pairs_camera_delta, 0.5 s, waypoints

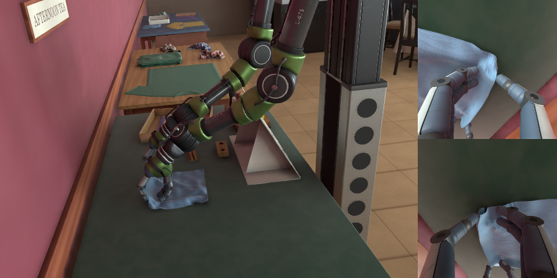R -194 115 1464, -18 93 33, 98 17 8, 30, tips 0 -24 146, 12 23 147, -12 23 147. L -184 189 1300, -20 87 45, -90 1 -43, 30, tips 0 24 145, 12 -23 146, -12 -23 147. Base. Camera 743, -7 -90 -42

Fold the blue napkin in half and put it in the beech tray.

R: position x=-3 y=-21 z=-10 rotation rx=+0.3 ry=+0.4 rz=-0.9 grip=+30 thumb thumb_x=+0 thumb_y=-15 thumb_z=+0 index index_x=+0 index_y=+15 index_z=+0 middle middle_x=+0 middle_y=+15 middle_z=+0 | L: position x=-4 y=-21 z=-10 rotation rx=-0.2 ry=+1.2 rz=-0.2 grip=+30 thumb thumb_x=+0 thumb_y=+15 thumb_z=+0 index index_x=+0 index_y=-15 index_z=+0 middle middle_x=+0 middle_y=-15 middle_z=+0 | base forward=+0 left=+0 turn_left=+0.0
